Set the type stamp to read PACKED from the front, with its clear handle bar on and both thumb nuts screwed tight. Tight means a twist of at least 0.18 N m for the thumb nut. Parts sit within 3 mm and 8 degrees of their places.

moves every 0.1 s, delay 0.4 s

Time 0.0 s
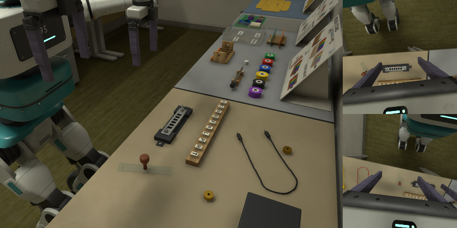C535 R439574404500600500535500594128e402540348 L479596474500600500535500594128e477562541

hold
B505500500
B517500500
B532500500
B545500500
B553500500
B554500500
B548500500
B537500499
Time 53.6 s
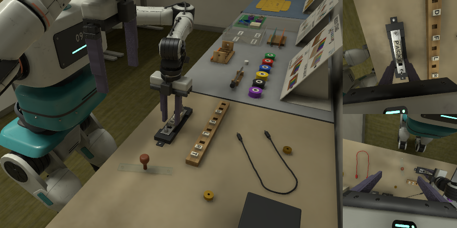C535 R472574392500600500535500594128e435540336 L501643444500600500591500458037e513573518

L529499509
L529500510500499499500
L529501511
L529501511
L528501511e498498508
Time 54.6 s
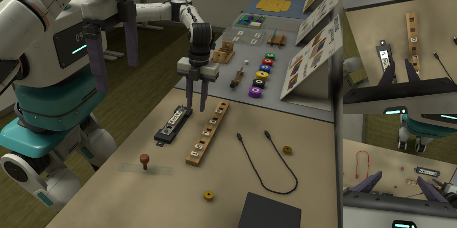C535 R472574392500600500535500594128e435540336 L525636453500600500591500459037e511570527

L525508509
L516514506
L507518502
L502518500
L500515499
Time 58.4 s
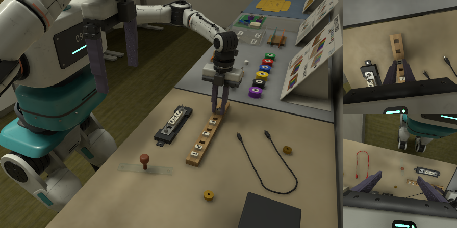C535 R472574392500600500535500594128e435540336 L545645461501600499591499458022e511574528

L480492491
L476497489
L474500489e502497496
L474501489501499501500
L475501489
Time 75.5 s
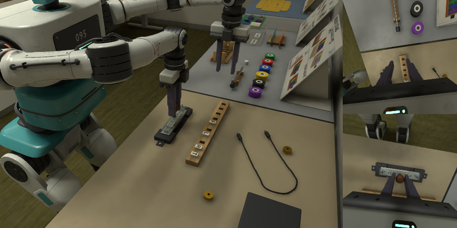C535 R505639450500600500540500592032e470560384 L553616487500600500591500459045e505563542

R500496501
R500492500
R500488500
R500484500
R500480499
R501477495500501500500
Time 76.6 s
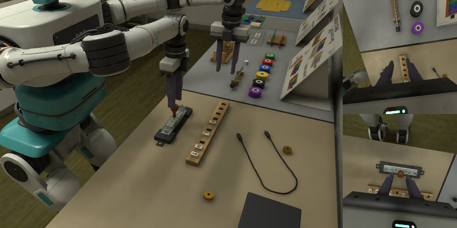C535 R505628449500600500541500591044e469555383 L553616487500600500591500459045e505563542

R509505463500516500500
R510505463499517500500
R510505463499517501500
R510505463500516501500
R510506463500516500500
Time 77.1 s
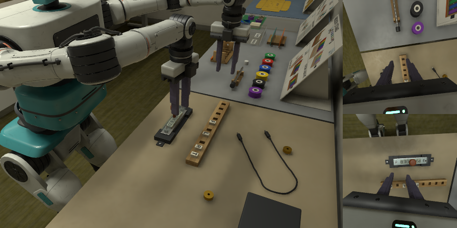C535 R509625434500600501558499581044e466553372 L553616487500600500591500459045e505563542

R510506463500516499500
R509505464499516500500
R509504465499516500500
R510505465500517500500
R510505464500517500500e493501489
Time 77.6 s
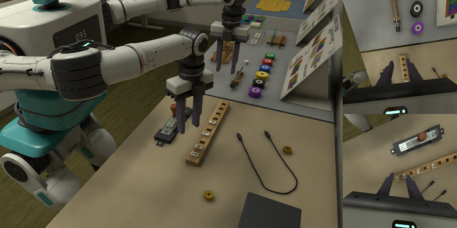C535 R515628411500600501583500556044e462555360 L553616487500600500591500459045e505563542

R509505465500516500500
R509504466499516500500
R509506464499516500500
R509508463500516500500
R508512467500516499500
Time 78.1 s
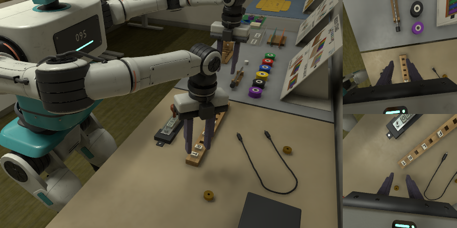C535 R521631391500600500596500528044e458556352 L553617487500600500591500459045e505563542

R507517473499515499500
R504523484499511500500
R502526493500508500500
R501526498
R500522499
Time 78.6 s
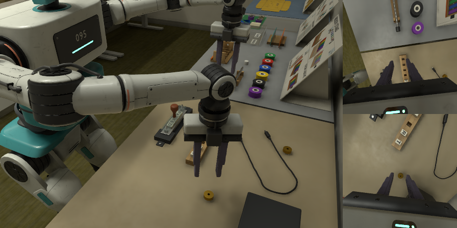C535 R525636373500600500600500497044e455559348 L553616487500600500591500459045e505563542

R500517500
R500513500
R501509501
R501505501
hold
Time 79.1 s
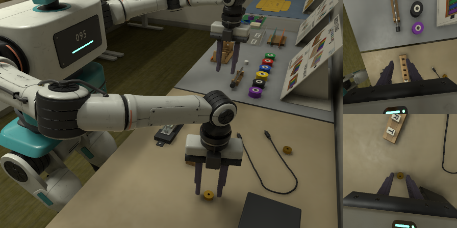C535 R526649369500600500599500487044e456566348 L553616487500600500591500459045e505563542

R500501500
R500501500500501500500
R500500500
hold
hold
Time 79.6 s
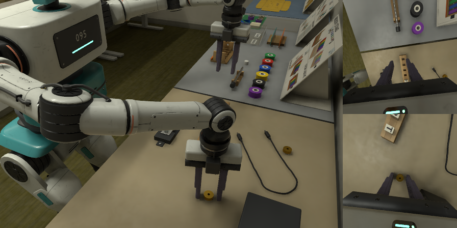C535 R526652370500600500599500487044e456568348 L553616487500600500591500459045e505563542

R500499499
R500499498500500500496
R500499499
hold
hold
R500500500500500500496
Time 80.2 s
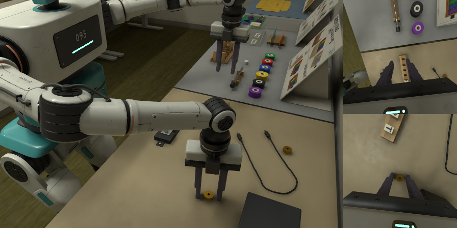C535 R526652370500600500599500487044e456568348 L553616487500600500591500459045e505563542

hold
R500500500500500500496
hold
R500500500500500500496
hold
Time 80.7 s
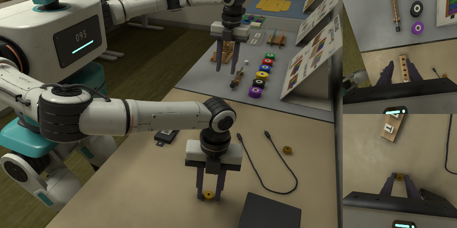C535 R526652369500600500599500486036e456568348 L553616487500600500591500459045e505563542

R500500500500500500496
hold
R500500500500500500496
hold
R500500500500500500496
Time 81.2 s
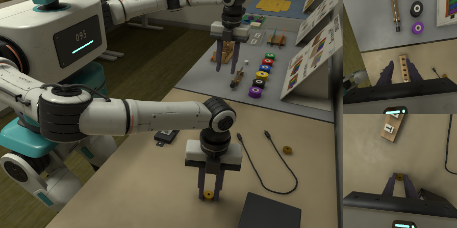C535 R526652369500600500599500486026e456568348 L553616487500600500591500459045e505563542

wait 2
R500498500
R501496500
R501492500
R500488500
R500483500
R500479501
R499475502
R498473505
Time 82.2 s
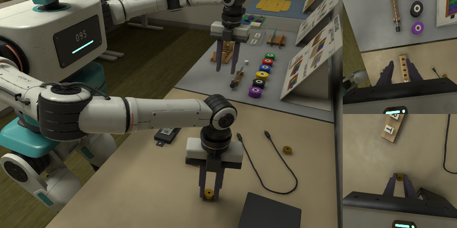C535 R527650369500600500599500486025e456568348 L553616487500600500591500459045e505563542

R493478515e498484501
R488486525
R486493529
R487497530
R487499531
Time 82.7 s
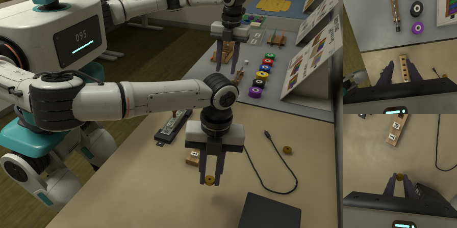C535 R526637371500600500599500486025e455562347 L553616487500600500591500459045e505563542

R487499532
R486499533500499500500
R486499532
R486499532
R486499531
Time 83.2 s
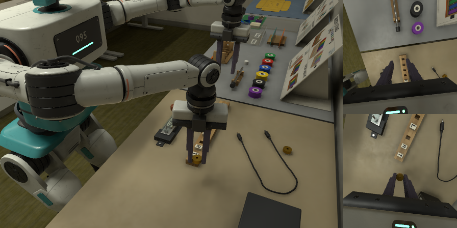C535 R518634387500600500599500486025e455557348 L553616487500600500591500459045e505564542

R486499531
R486498531
R486498531
R486499531
R486500532
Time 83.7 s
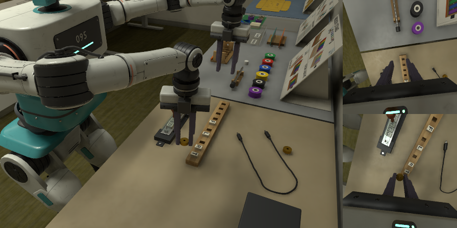C535 R510634405500600499599500487025e457555353 L553616487500600500591500459045e505564542

R487499532
R487499530
R488499527
R491504522
R494509516e505501511
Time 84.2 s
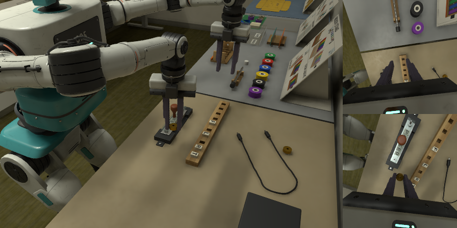C535 R502633422500600499599500487025e461553360 L553616487500600500591500459045e505564542

R497513508
R500512502
R501510500
R501506500
hold
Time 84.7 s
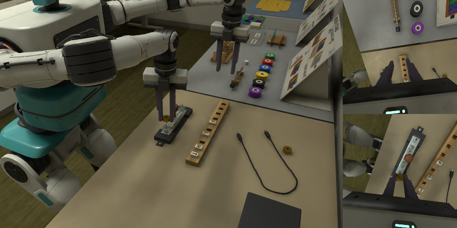C535 R497635434500600499599500487025e465552368 L553616487500600500591500459045e505564542

hold
R500500500
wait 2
R499500499
R499501499
hold
R499502500
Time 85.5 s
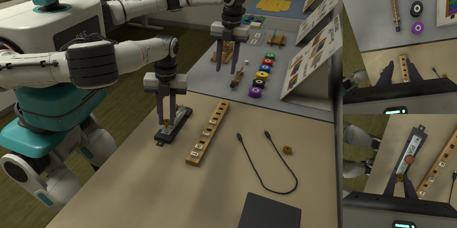C535 R498639434500600500599500487025e465554369 L553616487500600500591500459045e505563542

hold
R500501500
R500501500
R500502500
R500502500
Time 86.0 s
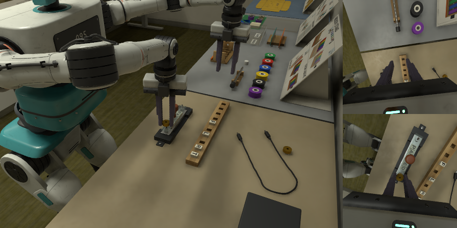C535 R497640434500600500599500487025e465555369 L553616487500600500591500459045e505563542

hold
R500501500
hold
R500501500
R500501500
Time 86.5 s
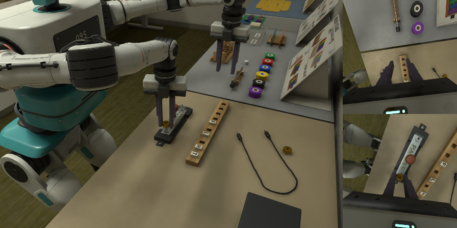C535 R497641434500600500599500487025e465555369 L553616487500600500591500459045e505563542

R500501500
R500501500
R500501499
hold
hold
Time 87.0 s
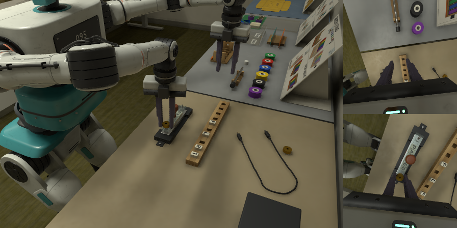C535 R497641434500600500599500487025e465556369 L553616487500600500591500459045e505563542

hold
R500501500500503500490
R500501500500519500500
R500501500500537500500
R500501500500545500500
R500502500500546500500
R500501500500546500500
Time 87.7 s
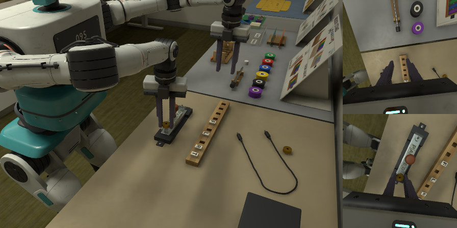C535 R497641434500600500598500482025e466556369 L553616487500600500591500459045e505563542

R500501500500546500500
R500502500500545500500
R500502500500545500500
R500501500500546500500
R500501500500546500500
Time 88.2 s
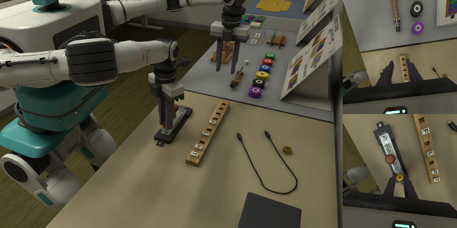C535 R497642434500600500551500414025e465553370 L553616487500600500591500459045e505563542

R500501500500546500500
R500501499500546500500
R500501499500546500500
R500502500500546500500
R500501500500546500500
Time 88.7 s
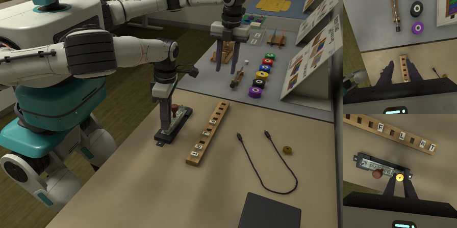C535 R497642435500600500468500405025e465550371 L553616487500600500591500459045e505563542

R500501500500542500500
R500501500500526500500
R500501500500509500500
hold
hold
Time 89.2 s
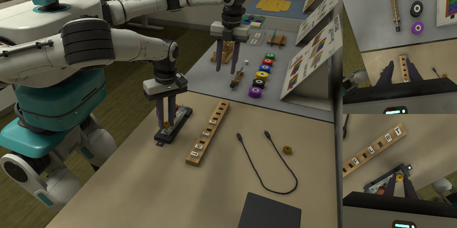C535 R497642435500600500407500464025e464546372 L553616487500600500591500459045e505563542

R500501500500500500507
hold
hold
hold
hold
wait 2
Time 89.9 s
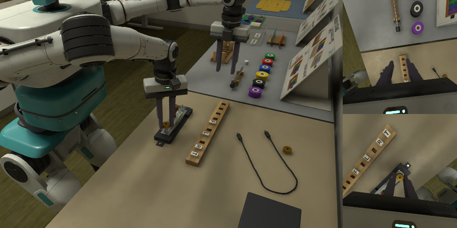C535 R497642435500600500402500479025e464545373 L553616487500600500591500459045e505563542

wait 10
R500500500500500500514
hold
hold
hold
hold
hold
hold
hold
hold
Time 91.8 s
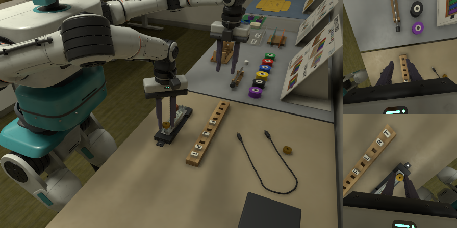C535 R497642435500600500402500480029e464545373 L553616487500600500591500459045e505563542

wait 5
R500500500500493500500
R500500500500481500500
R500500500500472500500
R500500500500470500500
R500500500500470500500
R500500500500470500500
R500501500500470500500
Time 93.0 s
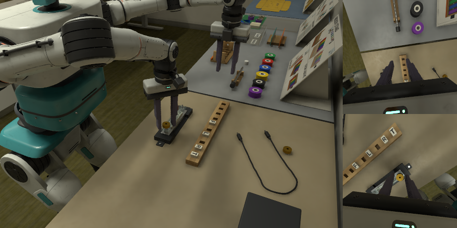C535 R497642435500600500408500461039e464546373 L553616487500600500591500459045e505563542

R500500500500470500500
R500500500500469500500
R500500500500469500500
R500500500501470499500
R500500499501470499500
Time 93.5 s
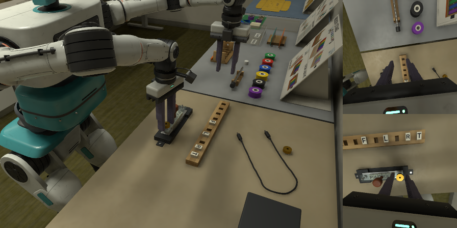C535 R497642435500600500444500417039e465549371 L553616487500600500591500459045e505563542

R500500499500470500500
R500500500500470500500
R500500501500470500500
R500500500500470500500
R500500501500470500500
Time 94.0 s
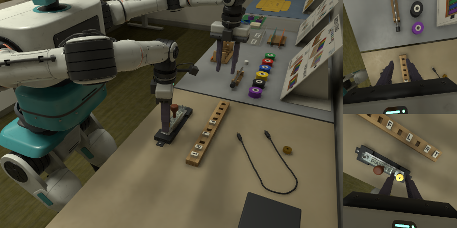C535 R497642434500600501499501400039e465552369 L553616487500600500591500459045e505563542

R500500501500470500500
R500500500500469500500
R500500500500469500500
R500500500500470500500
R500501500500470500500
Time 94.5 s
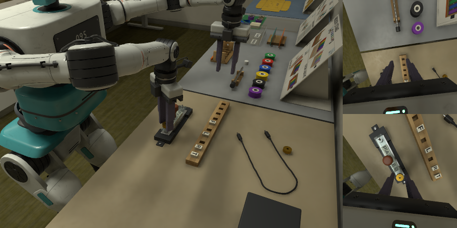C535 R497642434499600501554501416039e465555369 L553616487500600500591500459045e505563542

R500501500500470500500
R500500499500470499500
R500499499500470499500
R500500500500470500500
R500500500500470501500
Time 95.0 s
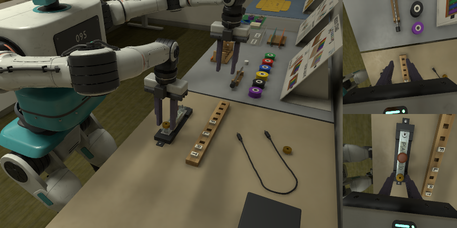C535 R497642434499600500592501460039e466558368 L553616487500600500591500459045e505563542

R500500500500477500500
R500500500500489500500
hold
R500500501500500500500
hold
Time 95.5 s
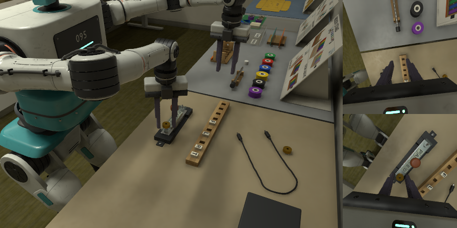C535 R497642434499600500599501515039e466559368 L553616487500600500591500459045e505563542

R500500500
hold
hold
R500500500500500500497
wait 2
R500500500500500500497
R500500500500500500497
R500500500500500500497
